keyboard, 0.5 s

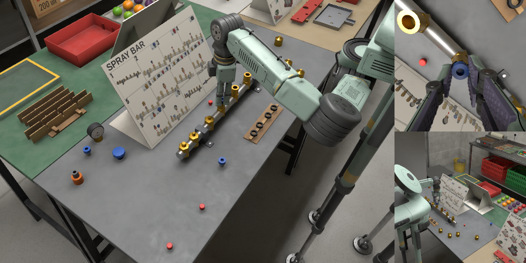R 80 724 793, 0 100 0, 16 0 -99, 21. Base. Camera 830, 0 75 67, 100 0 0

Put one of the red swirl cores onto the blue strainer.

> z15
